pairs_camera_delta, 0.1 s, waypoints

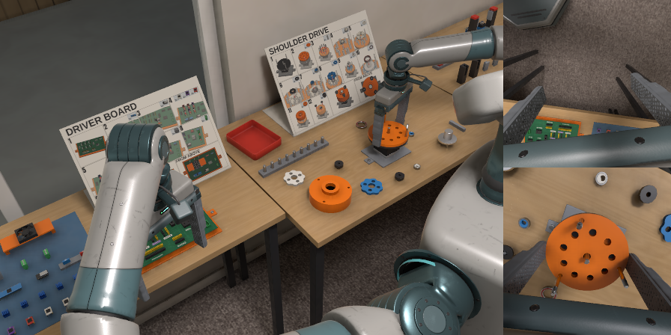R 415 -110 1526, 7 73 68, -68 53 -50, 119. L -136 167 865, 8 75 66, -63 55 -54, 128. Base. Camera 1046, -8 -74 -66

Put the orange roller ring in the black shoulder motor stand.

R: position x=+0 y=+0 z=+0 rotation rx=+0.1 ry=+0.1 rz=-0.1 grip=+9 | L: position x=+0 y=+0 z=+0
